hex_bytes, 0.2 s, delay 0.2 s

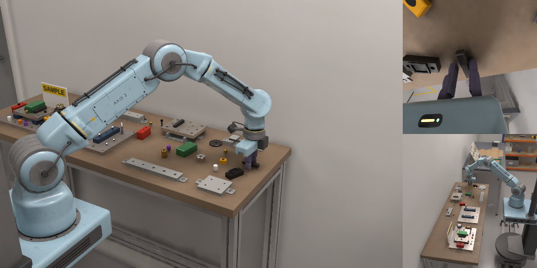R 158 724 1301, 0 100 0, 57 0 82, 22. Base. Camera 743, 0 43 90, 100 0 0

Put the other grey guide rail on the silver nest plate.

800800800800800800FF4800800800
